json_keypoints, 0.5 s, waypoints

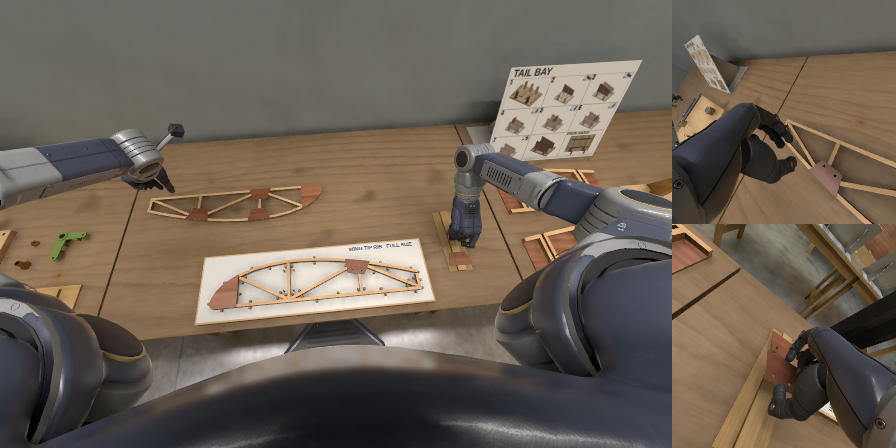R 367 -398 45, 0 0 -100, -100 0 0, 22, tips 17 21 107, 17 71 108, 6 45 64, -10 42 57, -21 41 52. L 547 425 151, 0 0 -100, -58 -82 0, 18, tips 15 -30 124, 24 -64 125, 6 -64 125, -9 -40 66, -21 -39 59. Base. Head -6 63. Camera 97 -6 718, 45 -4 -89, -10 -100 0
{"right": {"points": [366.5, -397.9, 164.9, 387.8, -397.9, 45.0, 345.9, -397.9, 44.9], "thumb": [16.6, 21.1, 106.8], "index": [17.1, 71.0, 108.0], "middle": [6.2, 44.8, 64.2], "ring": [-10.0, 42.4, 57.1], "little": [-21.4, 40.9, 52.1]}, "left": {"points": [546.6, 424.3, 270.8, 535.9, 409.0, 150.7, 558.1, 440.4, 150.9], "thumb": [14.6, -30.2, 124.4], "index": [23.7, -63.7, 125.2], "middle": [6.3, -63.6, 125.1], "ring": [-9.5, -40.0, 66.4], "little": [-21.2, -39.0, 59.3]}, "base": [0.0, 0.0, 0.000], "head": [-0.099, 1.099]}

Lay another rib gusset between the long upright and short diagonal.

{"right": {"points": [337.1, -261.6, 191.4, 349.8, -262.0, 71.3, 323.2, -262.0, 71.5], "thumb": [16.5, 24.3, 105.4], "index": [17.8, 65.7, 106.4], "middle": [6.2, 44.9, 64.2], "ring": [-10.1, 42.6, 56.9], "little": [-20.9, 40.5, 52.8]}, "left": {"points": [546.6, 424.5, 270.8, 535.9, 409.0, 150.7, 558.2, 440.5, 150.8], "thumb": [14.6, -30.0, 124.4], "index": [23.3, -63.9, 125.3], "middle": [6.3, -63.8, 125.1], "ring": [-9.5, -40.1, 66.5], "little": [-21.2, -39.1, 60.0]}, "base": [-0.2, 0.0, 0.000]}
